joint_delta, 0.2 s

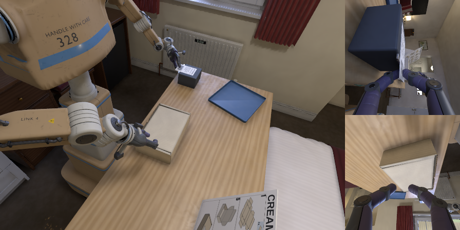R joints 73 42 -83 91 -50 6 -28, 464 -143 159, 19 61 -77, -95 30 0, 22, tips 0 -20 146, 0 19 147. L joints 5 46 -46 27 54 86 -93, 329 453 77, 68 -73 -11, 7 -8 99, 0, tips 0 7 146, 0 -7 146. Torso joints 572. Base. Camera 672 -502 736, -24 64 -73, 91 42 7

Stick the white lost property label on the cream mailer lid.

R500500500501500499500501t500500500i500500500 L493503502507510498507500t500492496i500512494 B500500500
